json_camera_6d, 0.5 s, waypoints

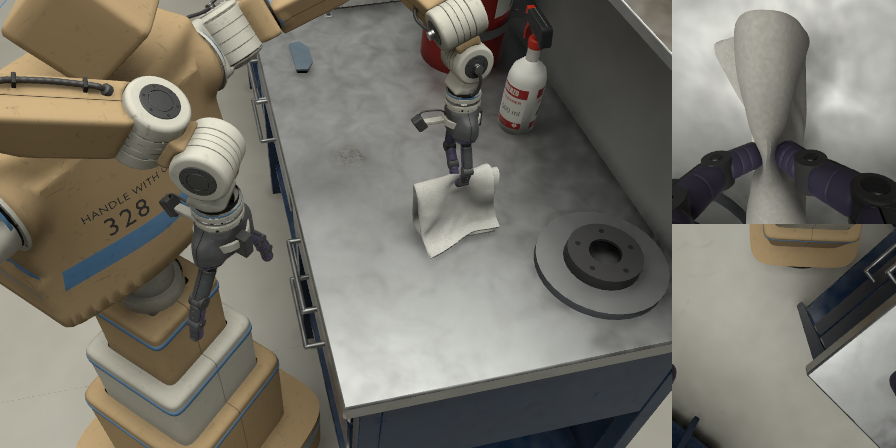R -135 87 884, 0 66 76, 54 -63 55, 126, tips 0 -74 146, 0 74 147. L 220 -92 1239, 4 74 67, -25 -64 73, 5, tips 0 2 145, 0 -19 146. Camera 1883, 0 -66 -76
{"right": {"position": [-0.135, 0.087, 0.884], "rotation": [-0.842, -0.410, 0.351, 0.540, -0.634, 0.554], "gripper": 0.126, "thumb": [0.000, -0.074, 0.146], "index": [0.000, 0.074, 0.147]}, "left": {"position": [0.220, -0.092, 1.239], "rotation": [-0.969, 0.193, -0.157, -0.245, -0.639, 0.729], "gripper": 0.005, "thumb": [0.000, 0.002, 0.145], "index": [0.000, -0.019, 0.146]}}

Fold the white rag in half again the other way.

{"right": {"position": [-0.135, 0.086, 0.884], "rotation": [-0.842, -0.409, 0.353, 0.540, -0.634, 0.553], "gripper": 0.126, "thumb": [0.000, -0.074, 0.146], "index": [0.000, 0.074, 0.147]}, "left": {"position": [0.198, -0.120, 1.322], "rotation": [-0.971, 0.181, -0.157, -0.237, -0.618, 0.750], "gripper": 0.000, "thumb": [0.000, -0.012, 0.137], "index": [0.000, 0.004, 0.136]}}
